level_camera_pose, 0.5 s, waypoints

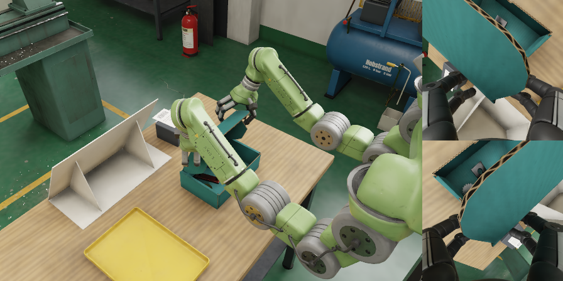R 72 835 1020, -39 92 -10, -88 -40 -26, 62, tips 18 -38 138, 18 39 139, -18 38 139, -18 -38 138. L -54 832 864, 2 92 39, -6 39 -92, 61, tips 18 39 139, 18 -38 139, -18 -38 138, -18 38 138. Base. Camera 1018, 0 67 74, 100 0 0
R518709505461592490412460474062t500500500i500500500m500500500r500500500 L487708466502592539494539408061t500500500i500500500m500500500r500500500 B500500500

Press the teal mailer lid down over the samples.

R524715500456589487417454468047t500501500i500497500 L493714461503589546487546412057t501497499
